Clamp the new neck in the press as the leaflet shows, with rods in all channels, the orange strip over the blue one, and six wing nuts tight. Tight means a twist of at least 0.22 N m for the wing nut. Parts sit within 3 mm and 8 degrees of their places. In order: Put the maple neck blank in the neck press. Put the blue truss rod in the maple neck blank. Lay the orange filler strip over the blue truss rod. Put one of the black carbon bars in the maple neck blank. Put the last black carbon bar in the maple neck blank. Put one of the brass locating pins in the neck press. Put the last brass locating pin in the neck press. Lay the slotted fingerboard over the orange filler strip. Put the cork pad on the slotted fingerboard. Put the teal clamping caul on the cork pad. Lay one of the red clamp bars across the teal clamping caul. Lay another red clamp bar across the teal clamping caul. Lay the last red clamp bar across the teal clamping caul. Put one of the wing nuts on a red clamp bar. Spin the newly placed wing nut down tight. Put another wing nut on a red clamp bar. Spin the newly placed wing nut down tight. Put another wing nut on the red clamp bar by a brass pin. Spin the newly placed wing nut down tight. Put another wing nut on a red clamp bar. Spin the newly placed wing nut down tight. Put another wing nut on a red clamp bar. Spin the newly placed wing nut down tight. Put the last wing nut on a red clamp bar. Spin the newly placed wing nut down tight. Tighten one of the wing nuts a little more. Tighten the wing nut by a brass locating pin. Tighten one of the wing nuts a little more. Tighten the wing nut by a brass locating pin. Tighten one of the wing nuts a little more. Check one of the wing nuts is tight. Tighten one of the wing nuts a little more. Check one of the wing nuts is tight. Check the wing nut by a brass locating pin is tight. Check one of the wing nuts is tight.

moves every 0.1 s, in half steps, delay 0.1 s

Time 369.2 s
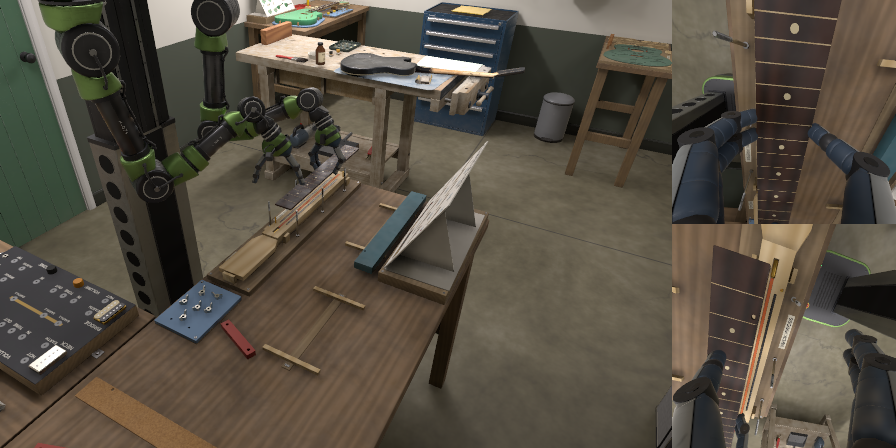C535 R462686581500600500401500511126t500425646i512574647m488574647e378666541 L499693614497600497588501452052t500534645i512466646m488465647e404667629

L502498498
hold
hold
hold
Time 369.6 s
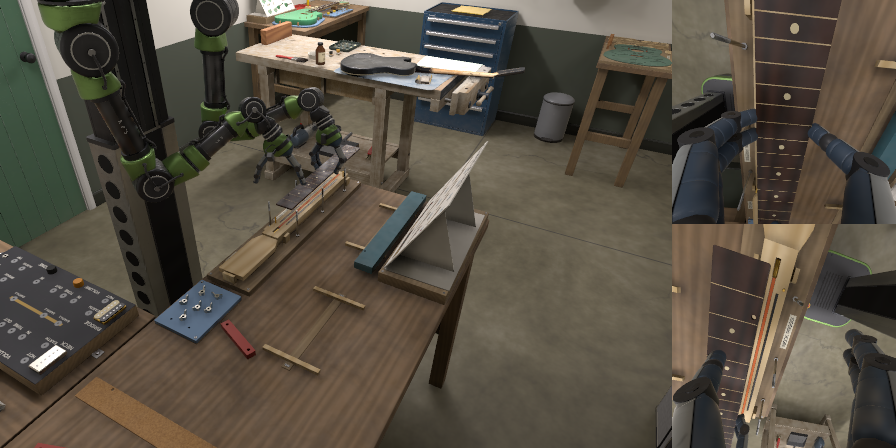C535 R463686581500600500401500511126t500425646i512574647m488574647e379666541 L500693614497600497588501452052t500534645i512466646m488465647e405667629

hold
L488498497
L479498491
L467498484
